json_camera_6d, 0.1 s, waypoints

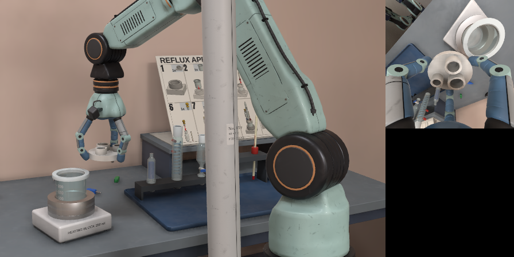R -208 59 1325, -2 98 21, -77 -15 62, 80, tips 0 -47 146, 42 24 146, -42 24 146. Base. Camera 1403, 3 -98 -21
{"arm": {"position": [-0.208, 0.059, 1.325], "rotation": [-0.635, 0.151, -0.758, -0.772, -0.152, 0.617], "gripper": 0.080, "thumb": [0.000, -0.047, 0.146], "index": [0.042, 0.024, 0.146], "middle": [-0.042, 0.024, 0.146]}, "base": [0.000, 0.000, 0.000]}

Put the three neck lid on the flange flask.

{"arm": {"position": [-0.245, 0.065, 1.306], "rotation": [-0.619, 0.147, -0.772, -0.785, -0.153, 0.600], "gripper": 0.065, "thumb": [0.000, -0.032, 0.144], "index": [0.021, 0.012, 0.142], "middle": [-0.021, 0.014, 0.142]}, "base": [0.000, 0.000, 0.000]}
